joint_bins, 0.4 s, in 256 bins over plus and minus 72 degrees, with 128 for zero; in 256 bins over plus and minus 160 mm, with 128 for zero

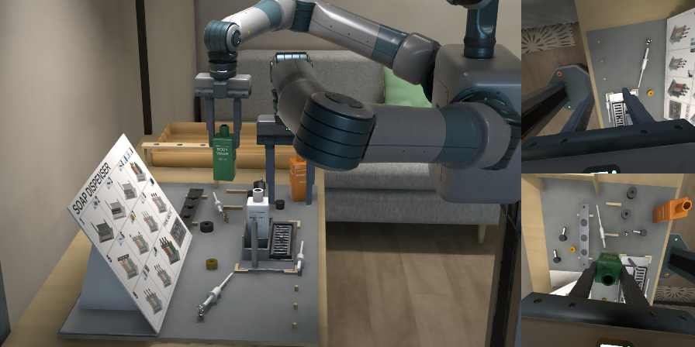R joints 109 31 -102 98 -75 86 -20, 614 -141 1063, 1 -1 -100, -100 8 -1, 50. L joints 109 48 -93 131 -73 89 -7, 443 202 1067, 0 -1 -100, 100 0 0, 63. Torso joints 702. Base. Camera 406 1586 1661, 6 -93 -37, -100 -7 -1

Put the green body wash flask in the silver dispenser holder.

134 121 132 142 135 126 144 79 128 128 128 128 128 128 128 125 129 128 128 128
